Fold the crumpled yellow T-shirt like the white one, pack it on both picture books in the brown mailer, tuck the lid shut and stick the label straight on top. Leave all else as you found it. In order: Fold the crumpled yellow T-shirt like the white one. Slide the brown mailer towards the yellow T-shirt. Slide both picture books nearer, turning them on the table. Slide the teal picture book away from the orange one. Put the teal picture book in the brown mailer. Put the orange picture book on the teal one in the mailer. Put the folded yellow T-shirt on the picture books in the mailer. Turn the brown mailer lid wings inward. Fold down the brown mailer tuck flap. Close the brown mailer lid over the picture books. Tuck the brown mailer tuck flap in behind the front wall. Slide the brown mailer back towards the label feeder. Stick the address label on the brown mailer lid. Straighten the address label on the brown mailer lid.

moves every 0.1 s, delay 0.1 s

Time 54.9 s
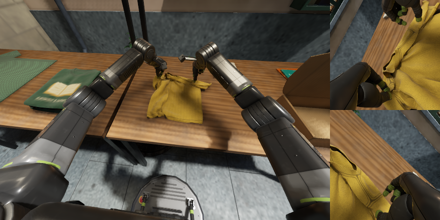C553 R541606390503600501511499599020t515522624i515571625m506543574r490540566l478539559e574573297 L487603392484598514434500424000t514460625i516446626m506455563r490457556l478458551e428573310

R500513501499508502500
R500518501
R501519500
R501514499
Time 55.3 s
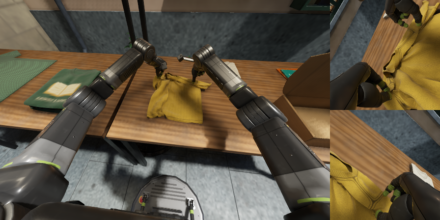C553 R541610391500600499523501597020t515522624i515571625m506543574r490540566l478539559e571574297 L487603392484598514434500424000t514460625i516446626m506455563r490457556l478458551e428573310

R501507499
R500502499
hold
hold
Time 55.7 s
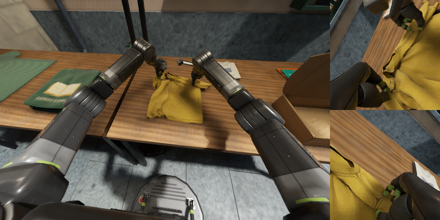C553 R541614391500600499523501597020t515522624i515571625m506543574r490540566l478539559e570576297 L487603392484598514434500424000t514460625i516446626m506455563r490457556l478458551e428573310

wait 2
Rt500505500i500495500
hold
Ri500495500
Rt500504500i500495500
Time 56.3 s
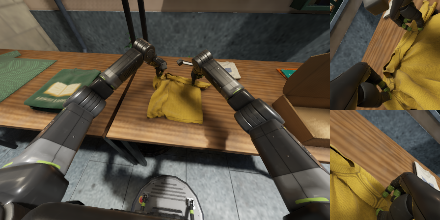C553 R541614391500600499523501597014t515526624i515567626m506543574r490540566l478539559e570576297 L487603392484598514434500424000t514460625i516446626m506455563r490457556l478458551e428573310

Ri500495500
Rt500503500i500495500
Rt500503500i500494500
Rt500504500i501494500
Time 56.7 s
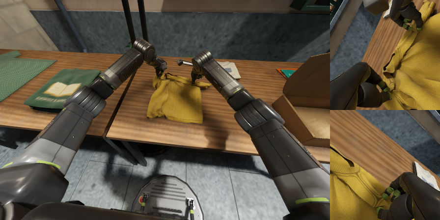C553 R541614391500600499523501597008t515529624i515562626m506543574r490540566l478539559e570576297 L487603392484598514434500424000t514460625i516446626m506455563r490457556l478458551e428573310

Ri501494500
Rt500504500i501494500
Rt500504500i500494499
Rt500504500i501493499
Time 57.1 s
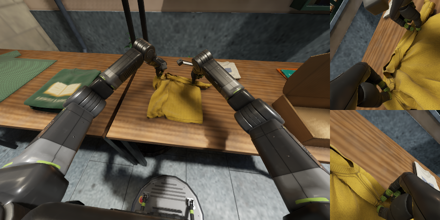C553 R541614391500600499523501597002t515533624i516556626m506543574r490540566l478539559e570576297 L487603392484598514434500424000t514460625i516446626m506455563r490457556l478458551e428573310

Rt500505500i501494499
Rt500505500i501495499
Rt500506500i501494498
Rt500507499
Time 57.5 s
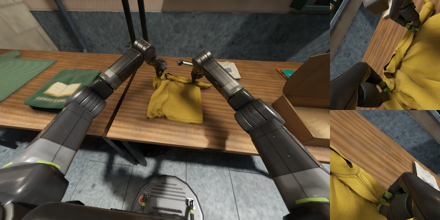C553 R541614391500600499523501597000t515535625i517552626m506543574r490540566l478539559e570576297 L487603392484598514434500424000t514460625i516446626m506455563r490457556l478458551e428573310

Rt500507499i500498499
Rt501508497i501494498m500500499
Rt501511496i502489496m500500497r500500497l501501498
R501500499t501513496i502487496
Rt501513496m500500497r500500497l501501497
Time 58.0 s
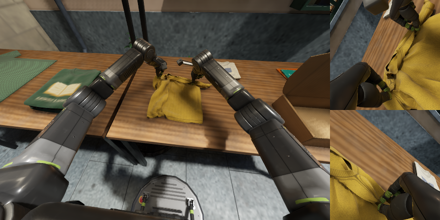C553 R541614391500600499523501597000t515536625i517552626m506543573r490540565l479539558e570576297 L487603392484598514434500424000t514460625i516446626m506455563r490457556l478458551e428573310

Rm500500497r500500497
Rm500500497r500500497l500500498
Ri502488496m500500497r500500497l500500498
Rm500500497r500500497l500500498
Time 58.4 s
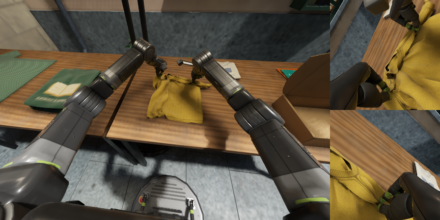C553 R541614391500600499523501597000t515536625i517551626m506543569r490540561l479540556e570576297 L487603392484598514434500424000t514460625i516446626m506455563r490457556l478458551e428573310

Rm500500497l500501498
Rt501516495i502488495m500500497r500501497l500501498
Rm500500497l500501498
Rt502518494i503486494m500501498l500501498
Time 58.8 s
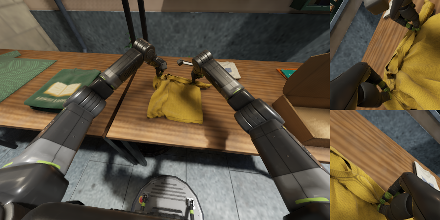C553 R541614391500600499523501597000t515536625i517551625m506544565r490541558l478541553e570576297 L487603392484598514434500424000t514460625i516446626m506455563r490457556l478458551e428573310

Rt502522493i504481492m500501498r499501499
Rt502522492i503480491m500501499
Ri500480491r499501499
Rr500501499
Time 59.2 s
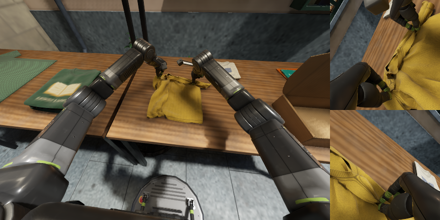C553 R541614391500600499523501597000t513537625i517552626m506545563r490542557l478542551e570576297 L487603392484598514434500424000t514460625i516446626m506455563r490457556l478458551e428573310

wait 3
R501492497501499500500 L500498498500501499500
R501484494502498500500 L499497498501501498500
R501473491504497500500 L497494497501502497500
R501466488505496500500e519493496 L495491495502503495500
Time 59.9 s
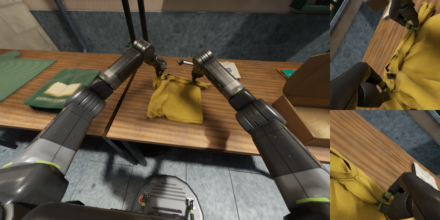C553 R542612390500600500522500598000t513537625i517552626m506545563r490542556l478542551e572576296 L487603391485598514434501425000t514460625i516446626m506455563r490457556l478458551e428573310

R501462485505495500500 L494487493502505494500
R502463483505493501500 L493486491502506493500
R502464481506492502500 L492483489502507494500
R504465479507491502500 L489481486502507493500
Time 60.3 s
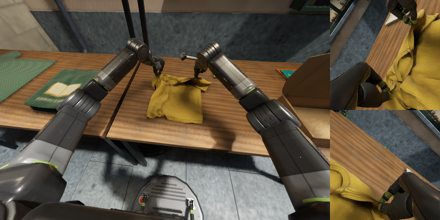C553 R542600386500600507516493599000t513538625i517552626m506545563r490542556l478542551e580574295 L486599390493598517430507429000t514460625i516446626m506455563r490457556l478458551e422574309

R503466478507491502500 L488475484502507493500
R503467476506491502500 L485472482502507493500
R502468475506491502500 L484469481502508493500
R502470473506492503500 L482467480502508493500
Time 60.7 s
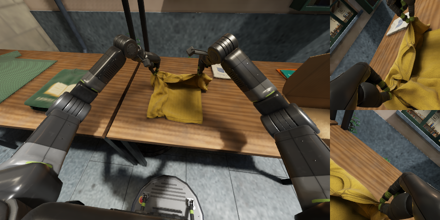C553 R543587379496599516505485599000t513538625i517552626m506545563r490542556l478542551e590574290 L482591385503598520425516436000t515460625i516446626m506455563r490457556l478458551e414575306

R502474474505492502500e521497488 L485467479501507494500
R502478476505493502500e519497489 L487468480501506495500
R502482481504495502500 L490474483501505496500
R502487486502496502500 L492481487
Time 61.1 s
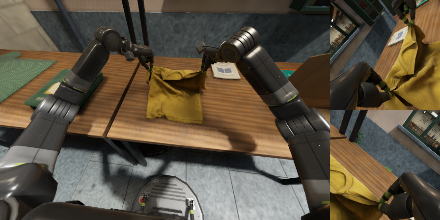C553 R543577370492597522495477597000t513538625i517552626m506545563r490542556l478542551e598573286 L476579378513597522421523443000t515460625i516446626m506455563r490457556l478458551e406574303

R501493492501498501500 L495489493500502498500
hold
R500499498500500500500 L499498499
R500498499
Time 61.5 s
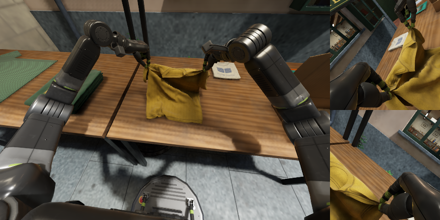C553 R544574367489596525492475596000t513538625i517552626m506545563r490542556l478542551e601573284 L474574374516596522420526446000t515460625i516446626m506455563r490457556l478458551e403573301

hold
hold
hold
L501499499
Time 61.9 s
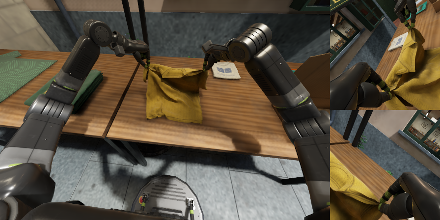C553 R544574366489596524492475596000t513538625i517552626m506545563r490542556l478542551e601573284 L474574374516596522420526446000t515460625i516446626m506455563r490457556l478458551e403573301

hold
hold
hold
hold
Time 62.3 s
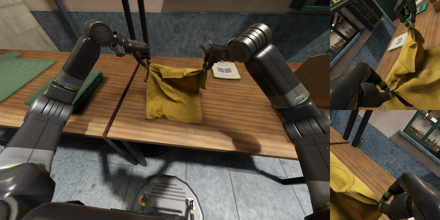C553 R544574366489596524492475596000t513538625i517552626m506545563r490542556l478542551e600573284 L474574374516596522420526446000t515460625i516446626m506455563r490457556l478458551e403573301

hold
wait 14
R500492495501499500500 L499491494501500499500
R500483490503498501500 L497483490502500498500
R500471482505497502500 L495470483503501496500
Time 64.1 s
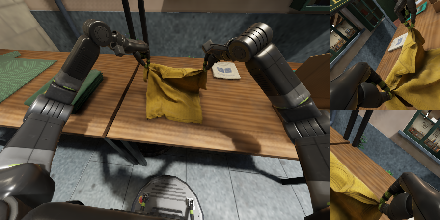C553 R543573366489596525491474596000t513538625i517552626m506545563r490542556l478542551e601573284 L474573373517596523420527446000t515460625i516446626m506455563r490457556l478458551e403573301

R499464476506497502500 L495462477503502495500
R499460474506496503500 L494458474503502494500
R499460474506496503500 L493458474503502494500
R499460474507496503500 L493459475503502494500
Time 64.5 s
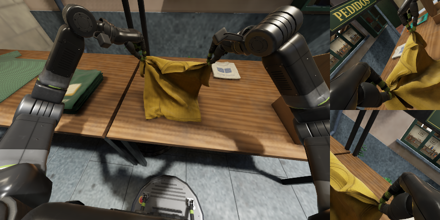C553 R543559358485594532488467594000t513538625i517551626m506545563r490542556l478542551e604570283 L472559366524594526421534449000t515460625i516446626m506455563r490457556l478458551e399570299

R498459473507496502500 L495459474504502494500
R498458473507495502500 L495459473504502494500
R498459474506495503500 L495460473503502494500
R499459474506496503500e507483497 L494460473503502494500
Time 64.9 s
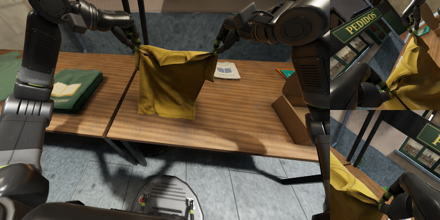C553 R542544349480590539484458589000t513538625i517551626m506545563r490542556l478542551e607565281 L470544356531590530423543453000t515460625i516446626m506455563r490457556l478458551e395567298

R499459474506496503500 L494461475503502494500
R500458473507496502500 L493460476504501494500
R500459473507495502500 L494460475504502494500
R500464476506496502500 L495465477503502495500
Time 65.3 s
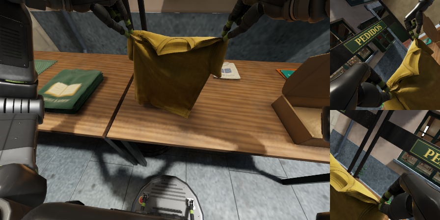C553 R542529339475585545481450584000t513538625i517551626m506545563r490542556l478542551e609559281 L468529348539586534426551457000t515460625i516446626m506455563r490457556l478458551e392562297

R500469480505497502500 L496470480502502496500
R501476485504497502500 L497476485502501496500e496489498
R501483488 L497481489
R501490493501499501500 L499489493
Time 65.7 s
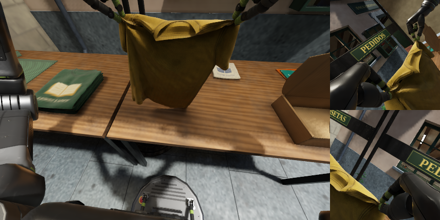C553 R541518333470582549479444580000t513538625i517551626m506545563r490542556l478542551e610554281 L467519341544582536428556460000t515460625i516446626m506455563r490457556l478458551e391558296

hold
hold
hold
hold
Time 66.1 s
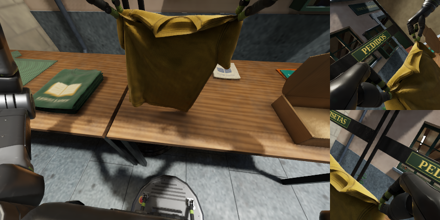C553 R541517332470581550479444580000t513538625i517551626m506545563r490542556l478542551e610552281 L467517340545582536428557460000t515460625i516446626m506455563r490457556l478458551e390556296

hold
hold
hold
hold
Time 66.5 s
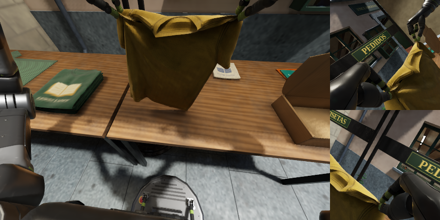C553 R541517332470581550479444580000t513538625i517551626m506545563r490542556l478542551e610553281 L467517340545582536428557460000t515460625i516446626m506455563r490457556l478458551e390556296

hold
L500498499
hold
hold
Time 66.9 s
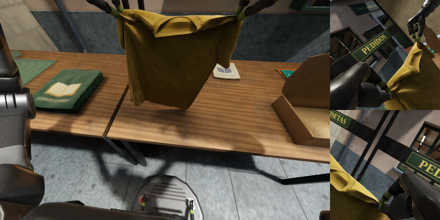C553 R541517332470581550479444580000t513538625i517551626m506545563r490542556l478542551e610553281 L467517340545582536428557460000t515460625i516446626m506455563r490457556l478458551e390556296

hold
hold
hold
hold
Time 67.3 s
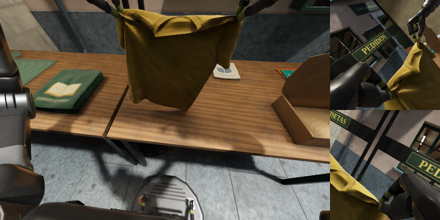C553 R541517332470581550479444580000t513538625i517551626m506545563r490542556l478542551e610553281 L467517340545582536428557460000t515460625i516446626m506455563r490457556l478458551e390556296

hold
hold
hold
hold
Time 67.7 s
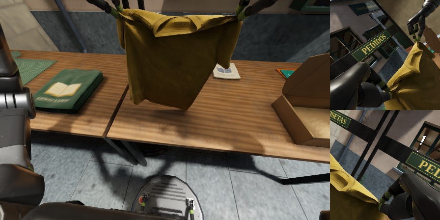C553 R541517332470581550479444580000t513538625i517551626m506545563r490542556l478542551e610553281 L467517340545582536428557460000t515460625i516446626m506455563r490457556l478458551e390556296

hold
hold
hold
hold
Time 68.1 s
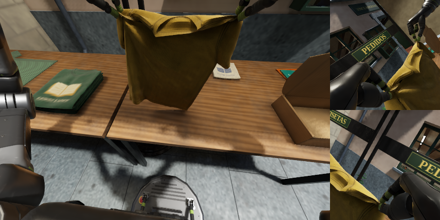C553 R541517332470581550479444580000t513538625i517551626m506545563r490542556l478542551e610553281 L467517340545582536428557460000t515460625i516446626m506455563r490457556l478458551e390556296

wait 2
R498497485499499500500 L498498486499501501500
R495496471497497499500 L495497473498502502500
R493494455495496498500 L493494456497503504500
R492494447493494497500 L491493446495504505500
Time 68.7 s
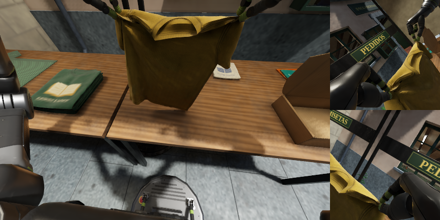C553 R541516327469582548478445580000t513538625i517551626m506545563r490542556l478542551e610551280 L466517336544583534427555460000t515460625i516446626m506455563r490457556l478458551e389556295

R492494448493494497500e504477494 L492493446494505506500
R493495455492493497500e507474489 L492494453493505507500
R494496466491493497500e507477490 L494496464493505507500
R496498475491494497500e506481491 L495498474493505507500
